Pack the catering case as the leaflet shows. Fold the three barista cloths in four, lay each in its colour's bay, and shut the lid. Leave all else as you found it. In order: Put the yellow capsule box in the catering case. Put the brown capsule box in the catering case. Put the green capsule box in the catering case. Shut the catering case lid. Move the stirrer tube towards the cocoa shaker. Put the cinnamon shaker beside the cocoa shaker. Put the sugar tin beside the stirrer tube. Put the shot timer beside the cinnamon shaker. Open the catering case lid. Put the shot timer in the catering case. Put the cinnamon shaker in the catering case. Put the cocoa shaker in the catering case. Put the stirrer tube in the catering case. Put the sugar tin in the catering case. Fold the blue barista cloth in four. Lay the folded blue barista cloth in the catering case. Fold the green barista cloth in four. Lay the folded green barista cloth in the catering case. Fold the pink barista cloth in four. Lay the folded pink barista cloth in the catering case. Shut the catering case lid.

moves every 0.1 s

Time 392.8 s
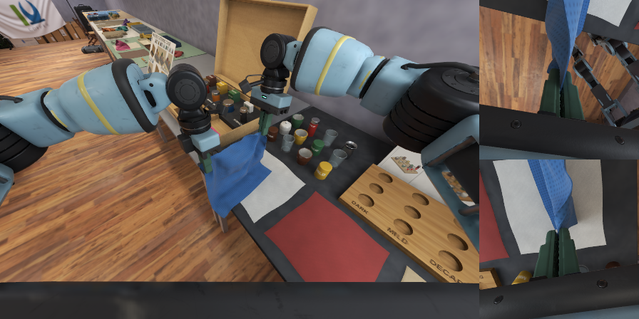C548 R516585352490598481438509578003e568534301 L475590319505599486562486422002e402541296 E500549

R491513513504500502500 L490513512503500502500
R491513513505500502500 L491513512503500502500
R491513512505500502500 L491513511
R491513512504500502500 L491513511502500502500
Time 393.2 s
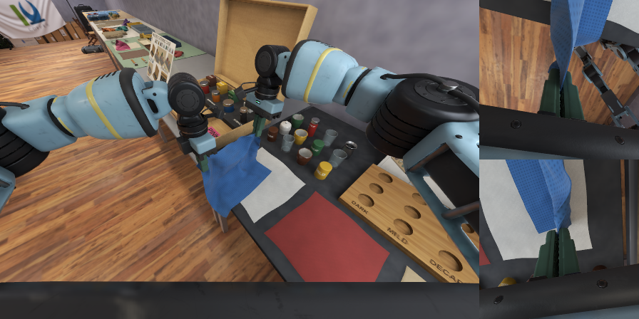C548 R512591358487598487438502578003e564537302 L471596324502599489562490422002e401544296 E500549

R490513512504500502500 L491513511503500502500
R490513512504500502500 L491513511503500502500
R491513512505501502500 L490512511503500502500
R490513511505500502500 L491512512503500502500
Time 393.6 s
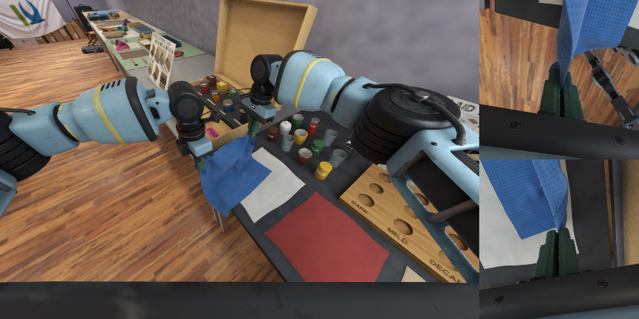C548 R508596362484598492438496578003e559541302 L467601328499600493562495422002e400546295 E500549

R491513511504500502500 L491513512503500502500
R492512511504500502500 L492513511502500502500
R495508507 L495508506e500499500
L499502502501500500500
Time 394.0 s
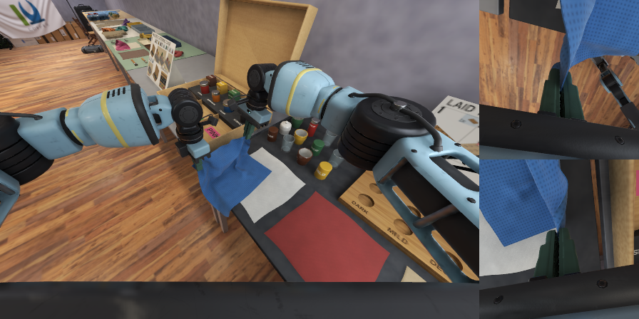C548 R504602367482598498438490578003e555544302 L464607333496600496562499422002e400547295 E500549

L500499500
hold
hold
hold
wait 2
